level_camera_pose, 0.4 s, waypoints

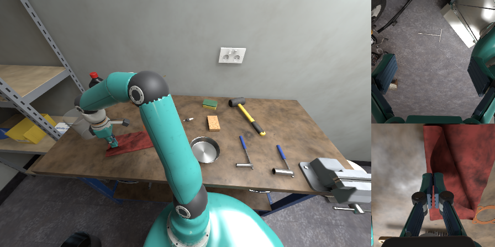R -336 519 359, 0 100 -2, -27 2 96, 2. L -354 399 -275, 0 100 0, 75 0 66, 96. Camera 595, 0 73 69, 100 0 0
R416630340500600498473502596002 L411600181500600500575500566096

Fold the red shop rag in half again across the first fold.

R408627350500599487449511585000
